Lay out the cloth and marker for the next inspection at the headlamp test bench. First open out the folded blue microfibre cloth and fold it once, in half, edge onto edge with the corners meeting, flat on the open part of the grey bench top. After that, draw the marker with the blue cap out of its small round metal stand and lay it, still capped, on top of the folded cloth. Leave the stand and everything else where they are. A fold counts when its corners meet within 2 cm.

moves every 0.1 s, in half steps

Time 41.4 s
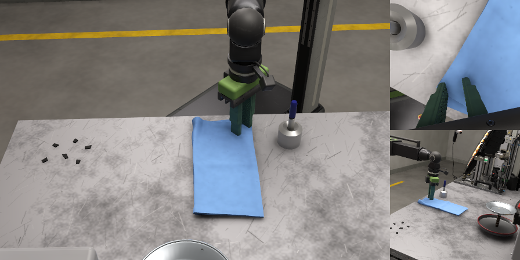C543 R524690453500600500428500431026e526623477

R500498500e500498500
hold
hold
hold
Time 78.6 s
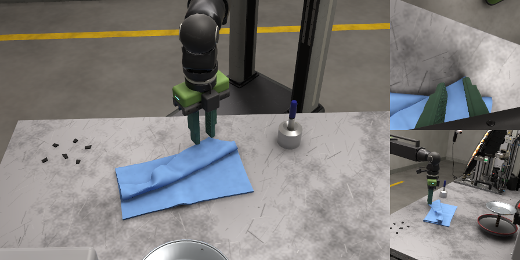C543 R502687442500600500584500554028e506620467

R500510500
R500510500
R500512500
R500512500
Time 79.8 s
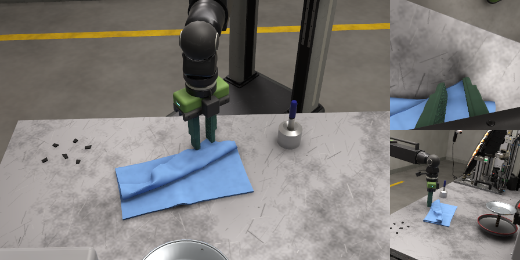C543 R502691442500600500584500554028e506624467

hold
hold
R500500500500500500490
R500500500500500500490
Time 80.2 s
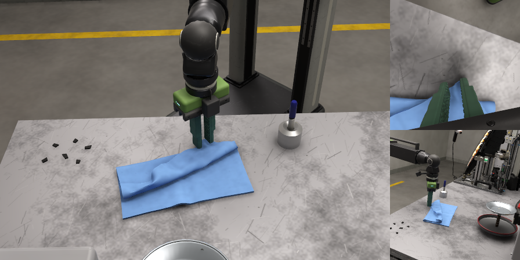C543 R502690442500600500584500554018e506623467

R500500500500500500490
R500500500500500500491
R500500500502500501495
hold
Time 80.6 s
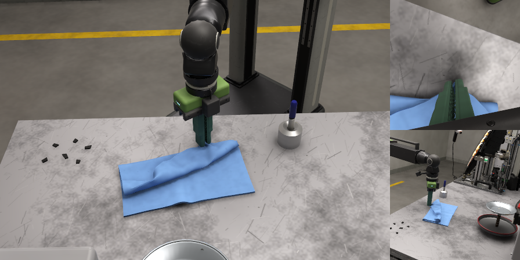C543 R502690443500600500584500554005e506623467

hold
hold
hold
R498500499500500500490
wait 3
R498496499
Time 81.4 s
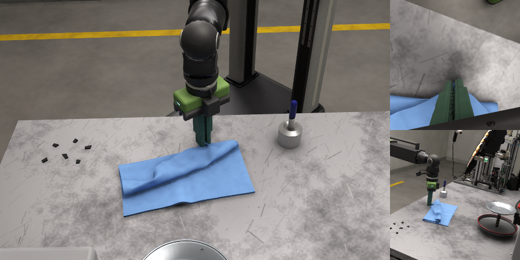C543 R502690443500600500584500554004e506623467

R498486499e498486499
R498474499e498474499
R500470500e498470499
hold
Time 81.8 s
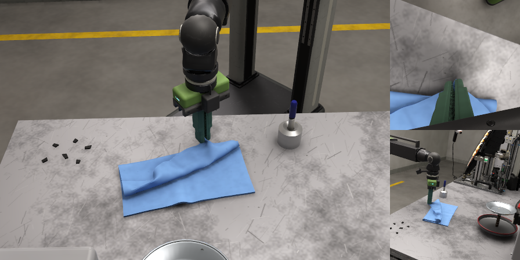C543 R502687442500600500584500554004e506620467

hold
hold
hold
R501500498492496502500
R500498496482494504500
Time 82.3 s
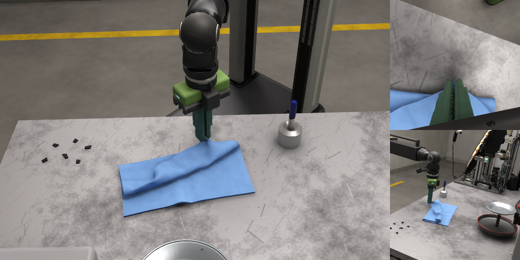C543 R502686442500600500584500554004e506619467

R503494495471490507500
R501490494463486509500
R503482495459484512500
R504476493458484511500
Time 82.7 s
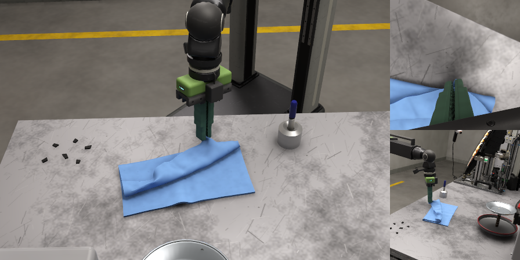C543 R502685441496598481580514558004e509619478

R504470493457482513500
R505464491458480514500
R506466489464476517500
R505470487473470520500
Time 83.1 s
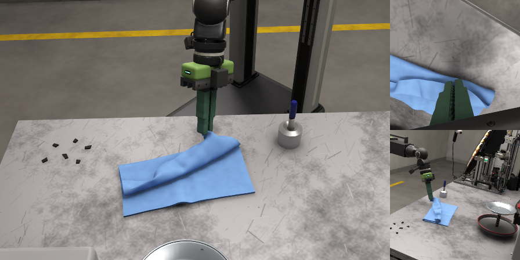C543 R503680440492591459571534561004e512619492

R507472483479466522500
R508474481481464526500
R510472482481464526500
R510472482483464527500
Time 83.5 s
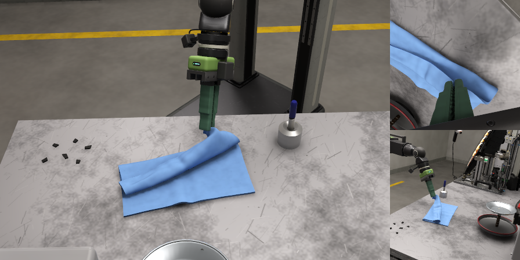C543 R504676437489584447553550569004e515619497

R508474481486464526500
R508476481487464527500
R509478480491464529500
R511480481493464530500
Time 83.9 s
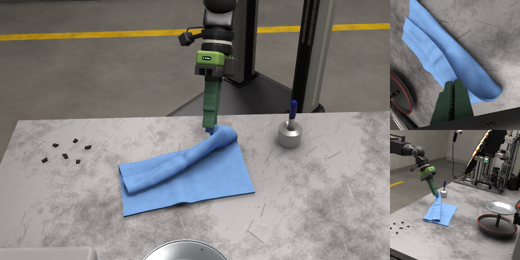C543 R505672435489579440533560573004e517619500

R511482481493464533500
R508482481493464533500
R508482481494464531500
R509484480494464531500
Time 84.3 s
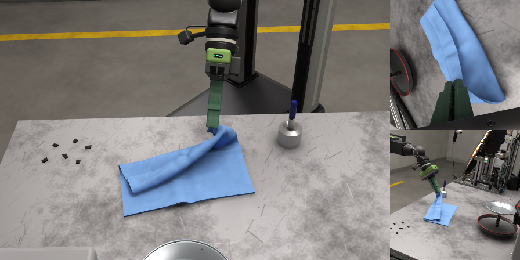C543 R507669431487574434503566575004e519619500

R511486481498464533500
R511490481500464534500
R511492481500464534500
R509494480502466533500
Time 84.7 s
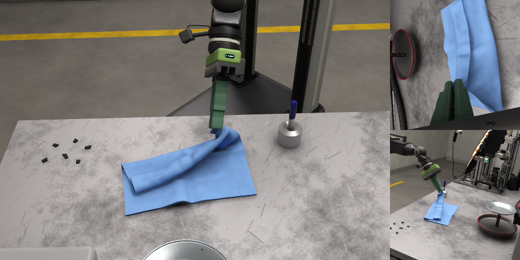C543 R509667428487572431475565572004e520619499

R509494480502466533500
R509494480502466533500
R511496481502466533500
R511498481505466532500
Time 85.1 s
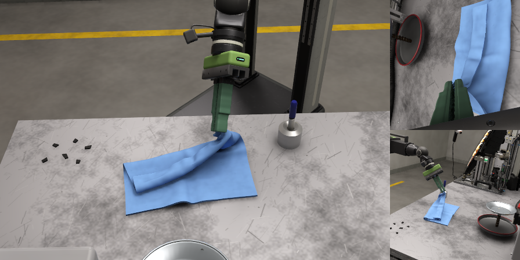C543 R510666425487570430451557566004e521619496

R511502481507464533500
R509506480510464533500
R509508480510466533500
R511508481511466531500
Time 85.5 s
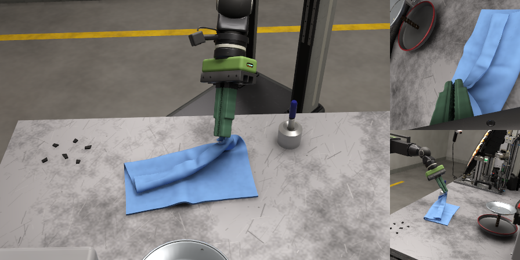C543 R512667421488571431429543556004e522619492

R511508481510466533500
R511508481511466531500
R509510480512464532500
R508512481513464530500
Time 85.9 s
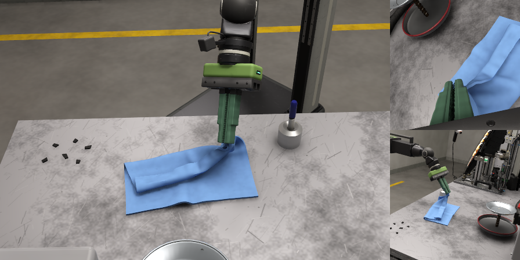C543 R513668419488573433415528545004e523619488

R508516481516464529500
R510518482517466527500
R509516484515470522500
R507512488513476518500
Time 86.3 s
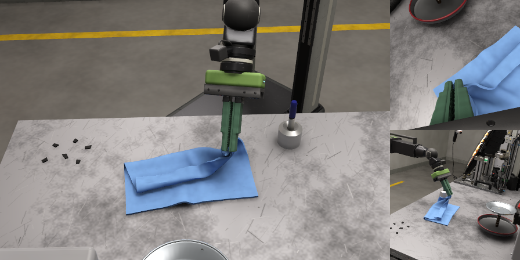C543 R515671415489577438404508527004e524619482

hold
R502504496
hold
hold
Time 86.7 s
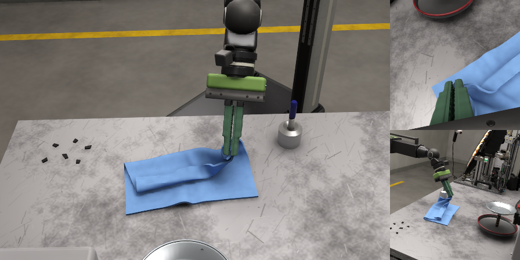C543 R515672414489579439402503521004e524619480

hold
R505512487509498500500
R509526475519498499500
R513540464531500497500
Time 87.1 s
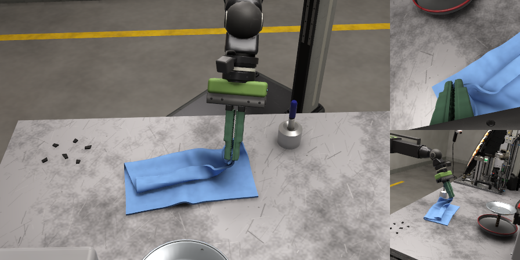C543 R516674412490582444402502521004e525619476

R516548463540500494500
R513548468545500493500
R511544476546500491500
R510538482548500492500
